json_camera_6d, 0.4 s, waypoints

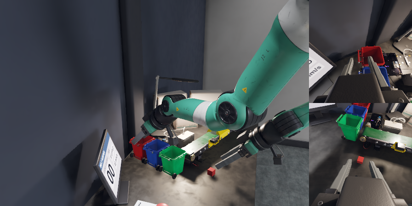R 225 193 903, -61 55 57, 50 -29 81, 48. L -53 125 972, -46 49 74, 67 -37 65, 40. Base. Camera 562, -2 -94 -35
{"right": {"position": [0.225, 0.193, 0.903], "rotation": [-0.619, -0.779, 0.098, 0.500, -0.294, 0.815], "gripper": 0.048}, "left": {"position": [-0.053, 0.125, 0.972], "rotation": [-0.589, -0.792, 0.158, 0.666, -0.366, 0.650], "gripper": 0.040}, "base": [0.000, 0.000, 0.000]}

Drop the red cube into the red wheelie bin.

{"right": {"position": [0.211, 0.208, 0.915], "rotation": [-0.622, -0.776, 0.103, 0.507, -0.300, 0.808], "gripper": 0.048}, "left": {"position": [-0.062, 0.124, 0.979], "rotation": [-0.585, -0.794, 0.163, 0.673, -0.364, 0.645], "gripper": 0.040}, "base": [0.000, 0.000, 0.000]}
